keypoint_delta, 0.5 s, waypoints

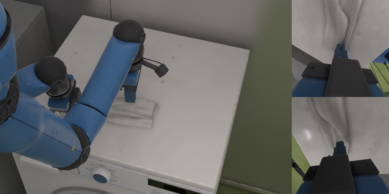R -37 917 847, 0 100 0, 14 0 99, 0. L -208 942 831, 5 94 34, -13 34 -93, 2. Camera 1820, 0 73 68, 100 -1 0

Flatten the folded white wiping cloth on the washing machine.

R530510477499501494500501504 L501508500498502492499500500
